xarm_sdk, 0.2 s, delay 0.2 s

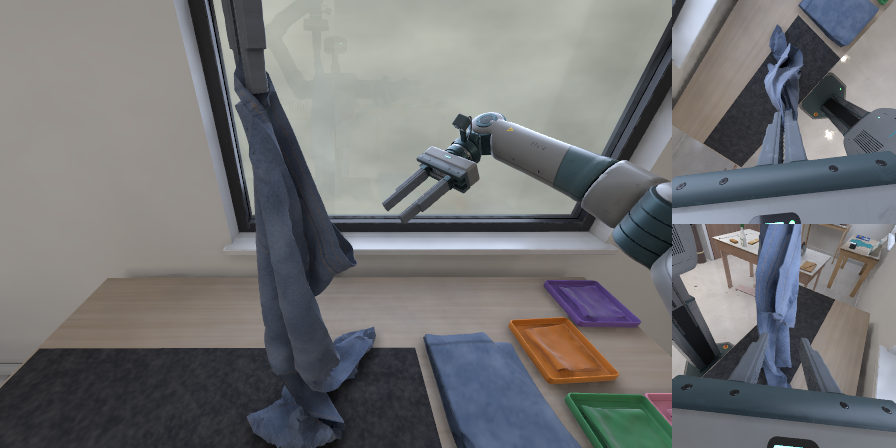R 673 -132 518, -36 77 -53, 90 43 0, 50. L 516 97 778, 0 0 -100, -66 -75 0, 4. Base. Head 0 32. Camera 148 -1 809, 85 0 -53, 0 -100 0
right.set_servo_cartesian([673.0, -131.9, 517.9, 179.9, -58.0, 115.3])
right.set_gripper_position(331)
left.set_servo_cartesian([516.2, 97.1, 778.3, 180.0, 0.0, -41.3])
left.set_gripper_position(24)
base.move(0.0, 0.0, 0.0)
head.move(0.0, 31.6)

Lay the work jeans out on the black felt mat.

right.set_servo_cartesian([647.2, -114.5, 515.6, 157.8, -52.5, 136.0])
right.set_gripper_position(556)
left.set_servo_cartesian([515.8, 96.9, 779.9, 180.0, -0.1, -41.5])
left.set_gripper_position(0)
base.move(0.0, -0.1, 0.0)
head.move(0.0, 31.7)
